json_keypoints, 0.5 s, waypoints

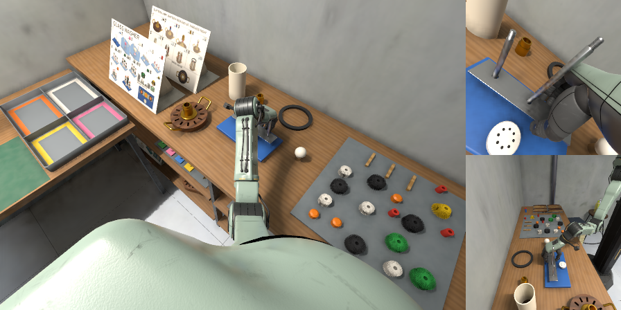R 625 381 52, 3 0 -100, 100 3 3, 43, tips 20 24 149, 27 86 150, 5 85 150, -16 83 145. Base. Camera 84 48 767, 42 38 -82, 67 -74 0
{"arm": {"points": [621.6, 380.8, 171.7, 593.4, 380.3, 50.9, 656.0, 382.1, 52.6], "thumb": [20.0, 24.1, 148.6], "index": [27.0, 86.3, 150.1], "middle": [5.2, 85.4, 149.7], "ring": [-15.8, 83.3, 145.5]}, "base": [0.0, 0.0, 0.000]}

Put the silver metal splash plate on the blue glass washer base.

{"arm": {"points": [621.5, 380.6, 170.5, 589.4, 380.3, 49.6, 660.3, 382.4, 51.6], "thumb": [20.1, 19.3, 148.6], "index": [27.3, 92.1, 150.0], "middle": [4.9, 91.2, 149.7], "ring": [-15.8, 92.2, 145.5]}}
